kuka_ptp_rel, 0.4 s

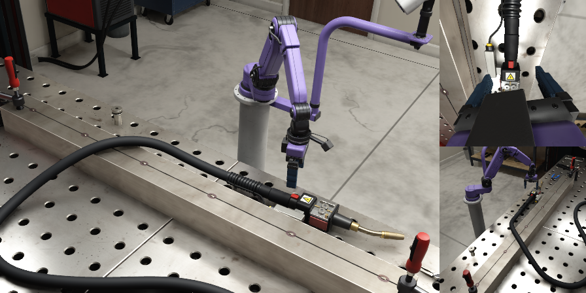R joints -42 -4 29 102 2 49 118, 365 371 142, -1 2 -100, -96 -29 0, 94. Camera 1599 945 1186, -67 -46 -58, -58 82 2

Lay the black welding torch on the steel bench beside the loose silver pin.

PTP_REL {A1 -4.72, A2 0.46, A3 11.59, A4 -13.33, A5 0.21, A6 1.26, A7 13.59}
